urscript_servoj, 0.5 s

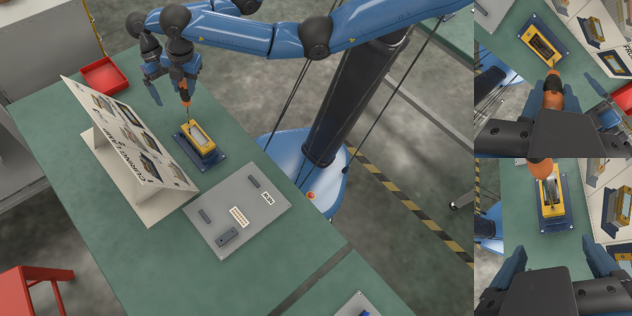R joints 26 21 67 32 -103 -112, 511 -294 953, 0 57 -82, 100 0 0, 92. L joints -44 46 53 0 -99 77, 518 -201 1075, 0 0 -100, 54 -84 0, 31. Torso joints 845. Base. Camera 844 347 1824, -35 -34 -88, -76 65 5
servoj([0.4453, 0.3628, 1.1744, 0.5591, -1.7949, -1.9574]) # right
rq_move(6) # right
servoj([-0.7600, 0.8037, 0.9277, -0.0019, -1.7341, 1.3359]) # left
rq_move(171) # left
set_torso([0.845])
set_base([0.000, 0.000, 0.0000])

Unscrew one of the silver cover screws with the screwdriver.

servoj([0.4451, 0.3663, 1.1681, 0.5589, -1.7933, -1.9582]) # right
servoj([-0.7550, 0.8059, 0.9094, 0.0073, -1.7214, 1.8959]) # left
rq_move(254) # left
set_base([0.000, 0.000, -0.0002])
